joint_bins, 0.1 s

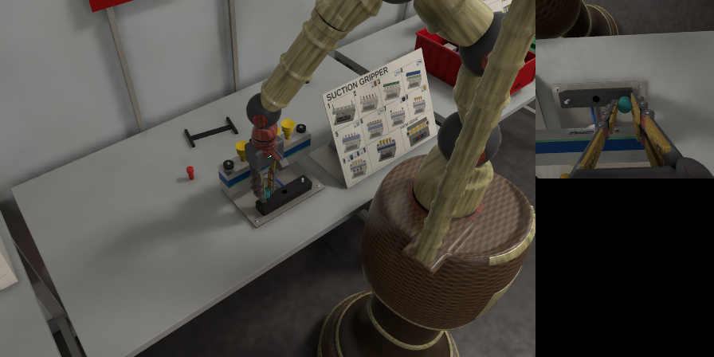R joints -34 6 40 103 0 30 42, 415 261 95, 0 0 -100, 14 99 0, 26. Torso joints 284. Base. Camera -195 831 1018, 50 -48 -72, -70 -72 -1

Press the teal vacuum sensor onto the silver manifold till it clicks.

128 128 128 128 128 128 128 31 128 128 128 128
